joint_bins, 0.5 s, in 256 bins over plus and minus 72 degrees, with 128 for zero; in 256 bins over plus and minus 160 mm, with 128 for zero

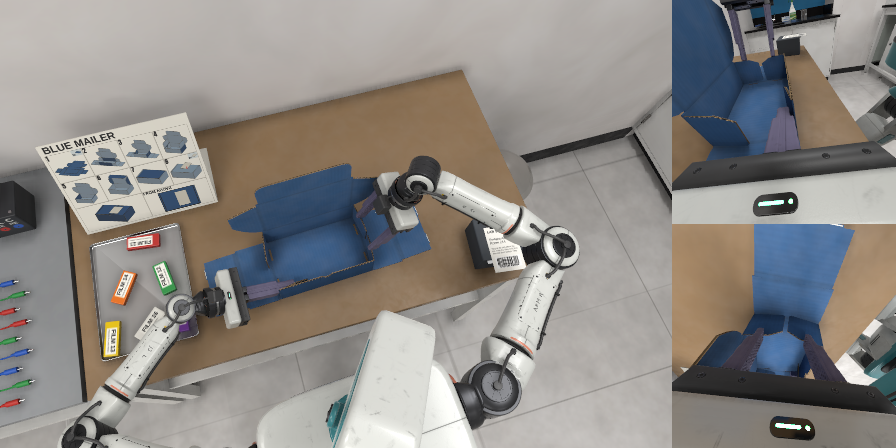R joints 85 52 -73 101 -77 86 -41, 465 -173 85, 2 37 -93, -100 0 -2, 75. L joints 52 58 -71 108 -44 43 -79, 406 47 30, 0 -94 -34, -100 0 0, 0. Torso joints 305. Base. Camera 97 40 1181, 35 -12 -93, -31 -95 1

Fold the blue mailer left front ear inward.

128 128 128 128 128 128 128 154 130 130 130 123 130 135 127 80 128 128 128 128
